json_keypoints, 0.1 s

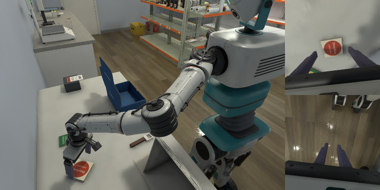R 410 -159 928, -1 -1 -100, 1 100 -1, 34. L 108 762 843, 14 16 -98, -75 66 0, 118. Base. Camera -416 687 1522, 75 -33 -58, -41 -91 -1
{"right": {"points": [411.5, -158.0, 1048.1, 410.0, -185.6, 928.2, 410.4, -131.9, 927.9]}, "left": {"points": [90.7, 743.5, 960.3, 55.4, 807.8, 842.8, 159.7, 716.7, 843.2]}, "base": [0.0, 0.0, 0.000]}

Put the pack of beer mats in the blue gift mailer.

{"right": {"points": [411.6, -158.1, 1048.0, 410.0, -185.7, 928.2, 410.4, -132.0, 927.8]}, "left": {"points": [94.8, 747.5, 939.9, 58.4, 811.9, 822.7, 163.5, 721.7, 822.3]}, "base": [0.3, 0.0, 0.000]}
